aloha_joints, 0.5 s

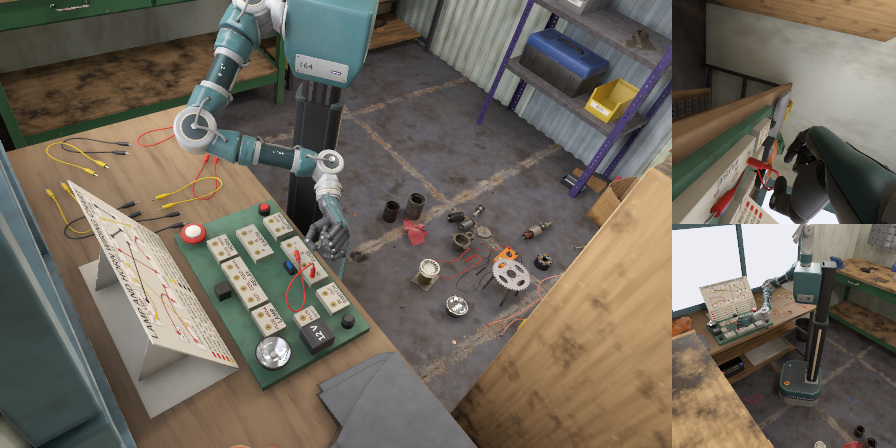R joints 56 12 -103 107 -19 -82 23, 493 122 881, 83 -35 -43, 41 91 3, 11, tips 18 28 107, 17 65 108, 6 43 74, -10 40 66, -21 39 59. Torso joints 722. Base. Camera 1211 182 1791, -67 -3 -74, -19 97 14
[0.986, 0.216, -1.801, 1.863, -0.337, -1.438, 0.402, 0.11, 0.018, 0.028, 0.107, 0.017, 0.065, 0.108, 0.006, 0.043, 0.074, -0.010, 0.040, 0.066, -0.021, 0.039, 0.059, 0.722, 0.000, 0.000, 0.000]

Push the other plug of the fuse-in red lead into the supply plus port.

[1.123, 0.416, -1.712, 2.054, 0.085, -1.129, 0.287, 0.11, 0.018, 0.028, 0.107, 0.017, 0.064, 0.108, 0.006, 0.043, 0.074, -0.010, 0.040, 0.066, -0.021, 0.039, 0.059, 0.721, 0.000, 0.000, 0.000]
